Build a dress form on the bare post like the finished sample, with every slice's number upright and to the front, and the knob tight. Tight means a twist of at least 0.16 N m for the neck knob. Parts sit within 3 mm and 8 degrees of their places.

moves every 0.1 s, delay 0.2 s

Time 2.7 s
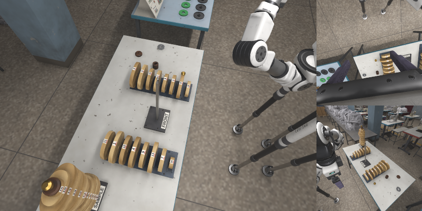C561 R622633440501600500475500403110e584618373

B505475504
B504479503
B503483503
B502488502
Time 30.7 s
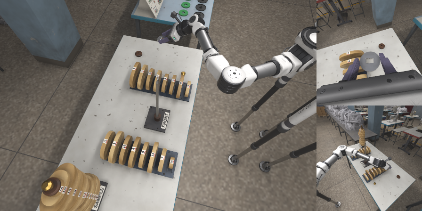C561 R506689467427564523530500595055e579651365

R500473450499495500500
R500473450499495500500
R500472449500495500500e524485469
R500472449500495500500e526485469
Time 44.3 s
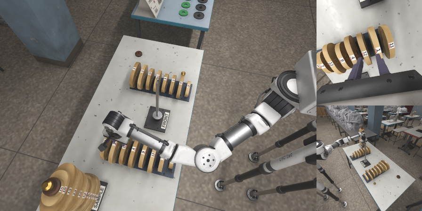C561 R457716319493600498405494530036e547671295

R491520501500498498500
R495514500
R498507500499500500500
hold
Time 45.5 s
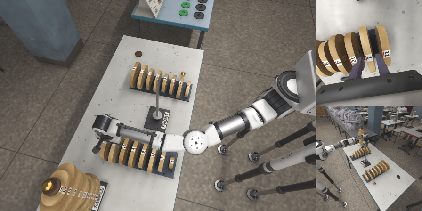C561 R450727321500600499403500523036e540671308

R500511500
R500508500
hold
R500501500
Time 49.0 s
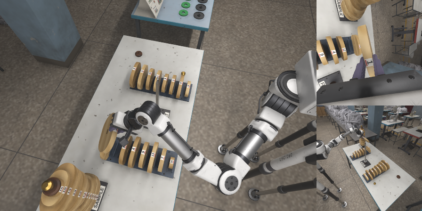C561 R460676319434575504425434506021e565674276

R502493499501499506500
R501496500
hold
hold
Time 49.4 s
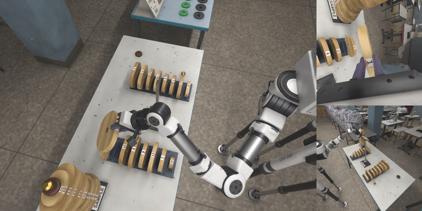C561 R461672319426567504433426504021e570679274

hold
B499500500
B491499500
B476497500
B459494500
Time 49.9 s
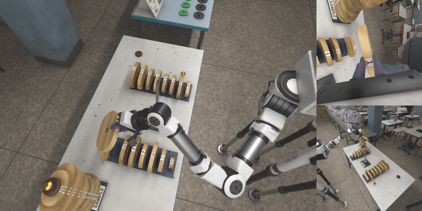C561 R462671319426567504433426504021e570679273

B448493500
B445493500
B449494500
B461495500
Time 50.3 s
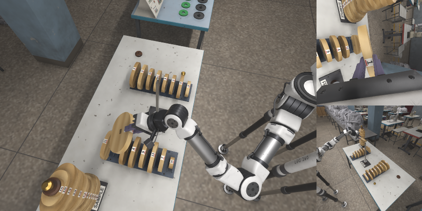C561 R478671317426567504433426504021e583679272

B478497500
hold
hold
hold
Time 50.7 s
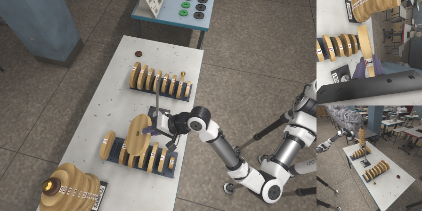C561 R493671316426567504433426504021e600679270

hold
hold
hold
hold
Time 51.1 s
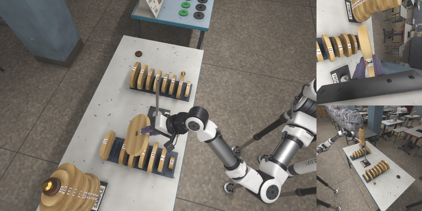C561 R492671316426567504433426504021e600679270

R501497502500500502500
R503494504500500504500
R505490509501500507500
R506486512501500510500
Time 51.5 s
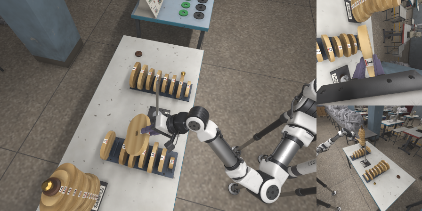C561 R492671316425566504434425504021e600679270

R509480517501500514500
R511477519501500517500
R512475522502500518500
R512475522502500518500
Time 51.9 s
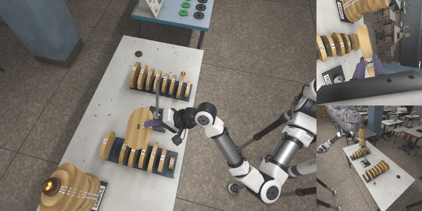C561 R494666320418557504444417503021e602682270

R512474523502500519500
R513474523501500519500
R514475526501501518500
R515477529501502518500e499515511
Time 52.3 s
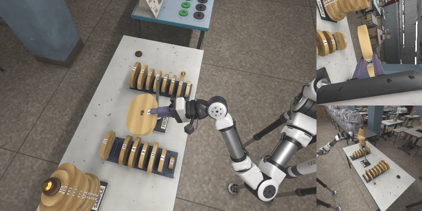C561 R499654330405531505469405501021e604689272

R514483531502503515500e498515512
R513489532502503512500e496513513
R511494533501504508500e493511514
R510499534500505506500e493509513
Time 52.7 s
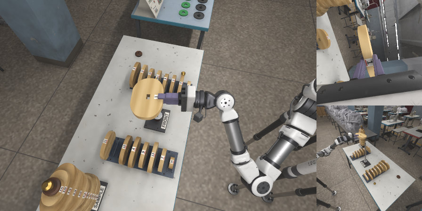C561 R505646342401509508491400500021e603695277

R510504535500506504500
R510506535501506502500
R510507534501506501500
R508505531500506501500
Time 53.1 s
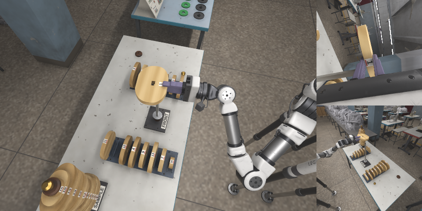C561 R509646356401502514498400500021e600699282

R506504523500505502500
R504502515
R502501506
R501500502
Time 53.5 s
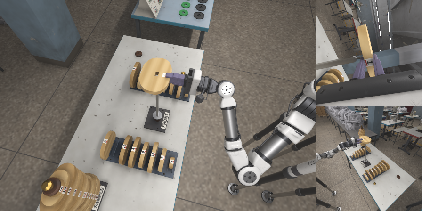C561 R511649367402500522500400500021e598702287

hold
hold
R500503501500501501500
R500508501
R500512501
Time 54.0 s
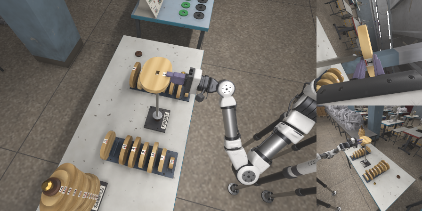C561 R512649368402500522500400500021e597702288

R501513501
R501514501
R501514500
R500514500
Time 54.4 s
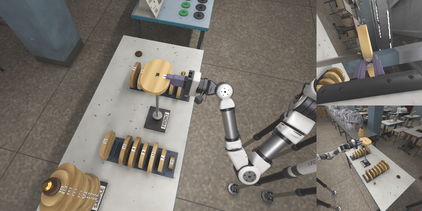C561 R512654369403500523500400500021e600706288

R500514500
R500514500
R500517500
R500525500e517513500
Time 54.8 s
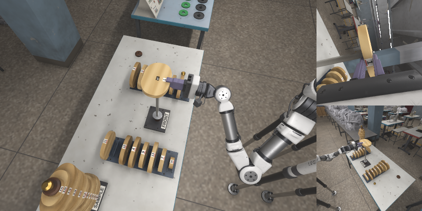C561 R512660369403499522501400500021e604710289

R501532500e523517502
R501538500e529521505
R500542501
R499545501
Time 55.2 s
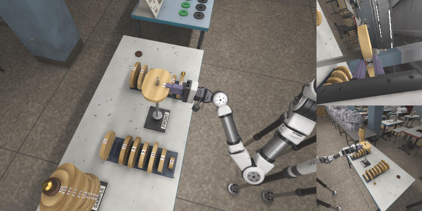C561 R512670369403499522500400500021e611716290

R499546501
R499546501
R498547501
R498548501
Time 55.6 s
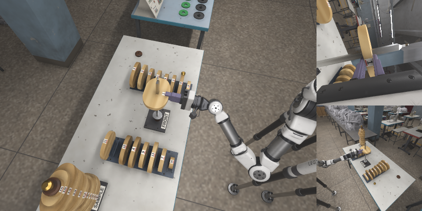C561 R512688369403499522501400500021e624725294

R499548501
R499547500
R500546500
R500547499
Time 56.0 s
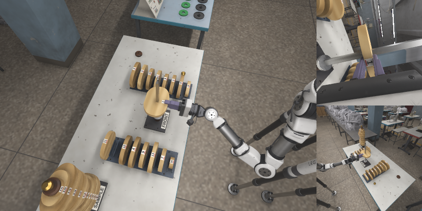C561 R512707369403499522501400500021e635731299

R500547499
R500545499e521511523
R500542500e519510525
R500533500e514508522
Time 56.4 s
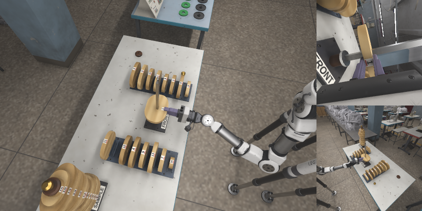C561 R512726369403499523501400500021e644735305

R500524500e510506517
R500516500e506504512
R500510500e504502509
R500505500e503501505
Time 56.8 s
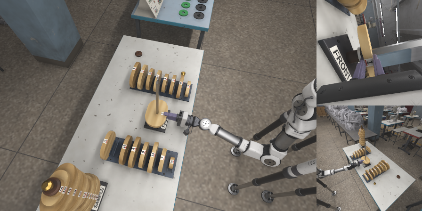C561 R512739369403500523500400500021e650738314

Re502501502
R500499500
hold
hold
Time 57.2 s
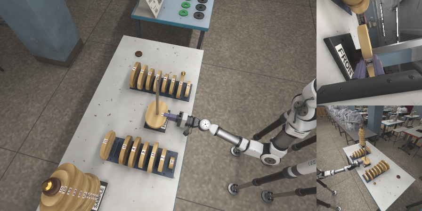C561 R512741369403500523500400500021e651739316

hold
hold
R499498499
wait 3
R500499500500500500515
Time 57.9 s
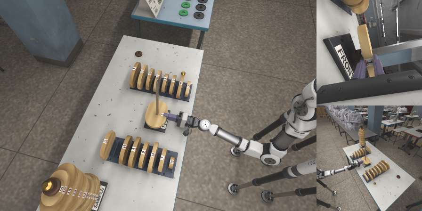C561 R512741369403500523500400500021e651739316

hold
hold
hold
hold
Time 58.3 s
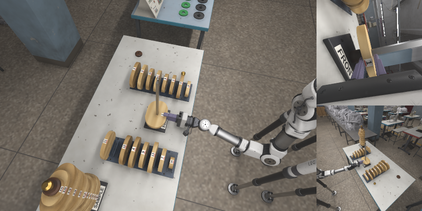C561 R512741369403500523500400500033e651739315

hold
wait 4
R500501500
hold
hold
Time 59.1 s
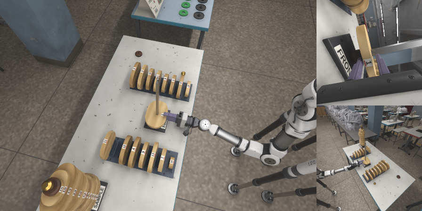C561 R512741369403500523500400500036e651739316

hold
R505500499
R510500498
R515499496
R518499496e509493481
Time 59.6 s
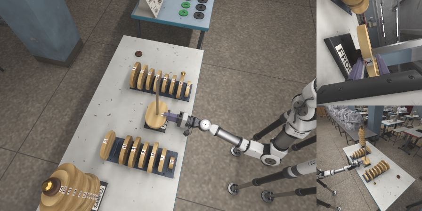C561 R513741369403500523500400500036e651739315

R519497498499500499500e506491476
R519494503499501497500e501491475
R515487514498501493500e488490475
R511480525497502489500
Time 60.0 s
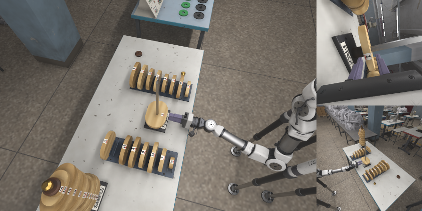C561 R520740368403501523499400501036e655736308

R510474536495503486500
R511472540495504484500
R513470542494504482500e460503516
R513470541494504482500e466509534
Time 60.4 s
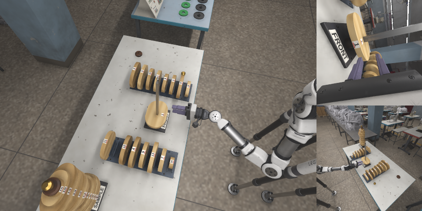C561 R524733376404514525486401504036e646732299

R513474537495504485500e476512544
R511479530496503487500
R510482526497503489500
R510484524497503489500e473500532
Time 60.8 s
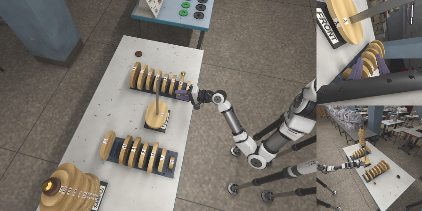C561 R530721394413540528462408513036e632735310

R509484524496502490500e460491518
R507485520497501492500e459487510
R505489515498501495500
R503495508499501497500
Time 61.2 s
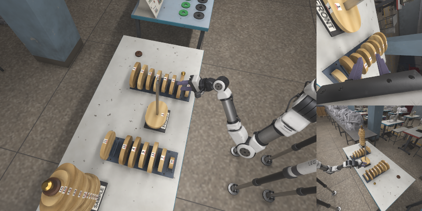C561 R533714404421554529449416519036e621735323

R501498503
hold
hold
hold
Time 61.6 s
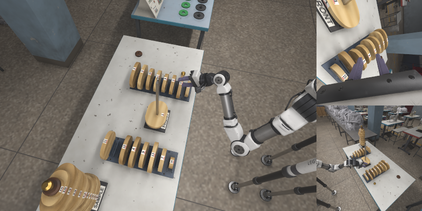C561 R534712407424558529446418521036e613732325

B501499500
B506495500
B514487500
B523478500
B532470500
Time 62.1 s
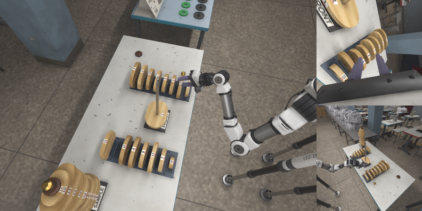C561 R533712408423557529446418521036e612732325

B538464500
B541461501
B542460501
B541462501
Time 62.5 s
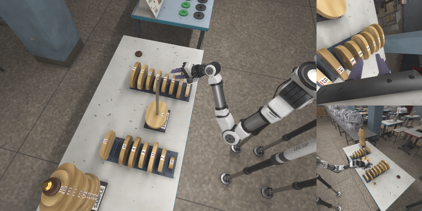C561 R523712423424558529446418521036e604732339

B537465500
B530471500
B522479500
B513488500
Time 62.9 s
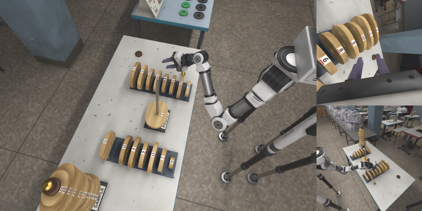C561 R512712439424558529446418521036e591732357

hold
hold
hold
hold
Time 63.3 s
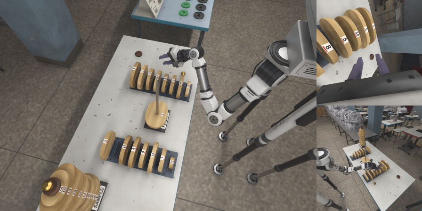C561 R508712447424558529446418521036e586732365

hold
hold
hold
R497501500499500498500
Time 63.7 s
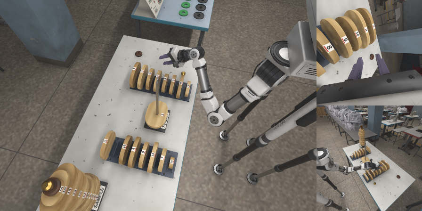C561 R508712446423558529446418521036e587732364

R494501500499499496500
R488502499498499493500
R483502498496499489500
R476503497495498485500
R472503496494497483500
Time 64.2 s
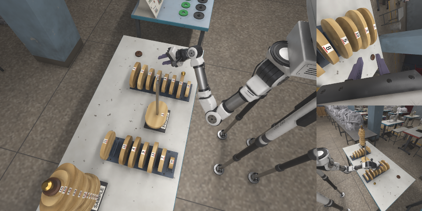C561 R505713446426562527442421521036e582730365

R470503496494497482500
R470501496494498482500
R470501497494498481500
R471501497494497481500
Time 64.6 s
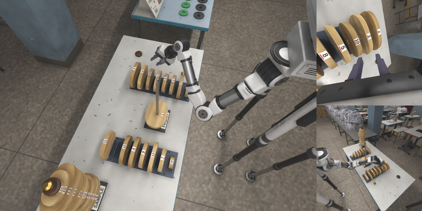C561 R495714444441579520425438524036e566718367

R471501496494497482500
R471501495494497482500
R471501495494497482500
R473502497494498482500
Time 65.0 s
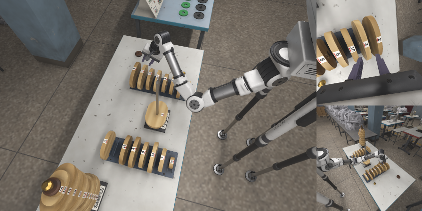C561 R483715443464593511411462525036e552705373

R476503498495498484500
R479505499496498487500
R483511499497498491500
R486517499497499493500
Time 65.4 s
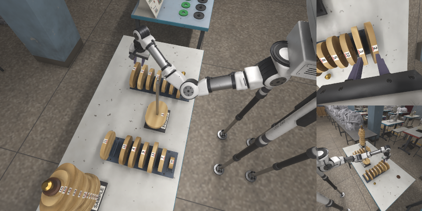C561 R472716441488599503404488524036e543689383

R491519500
R494514501499500498500
R498508500
R499502500
